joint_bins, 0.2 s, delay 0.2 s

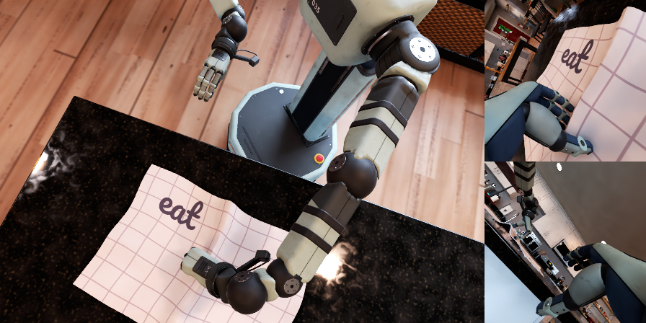R joints 77 32 46 126 -71 31 -140, 445 24 947, 63 53 -57, 40 40 82, 74, tips 13 -4 104, 18 83 105, 3 83 105, -10 83 102. L joints 96 35 20 24 -35 -66 -63, 636 387 929, 8 4 -100, -48 88 0, 36, tips 12 3 104, 17 -53 106, 3 -39 106, -10 -38 102. Torso joints 712. Camera 664 410 1765, -25 -22 -94, -89 44 13

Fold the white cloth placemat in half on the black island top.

128 128 128 128 128 128 128 235 128 128 128 128 128 128 128 128 128 128 128 128 128 128 128 128 128 128 128 92 128 125 128 128 130 127 128 129 127 128 128 128 128
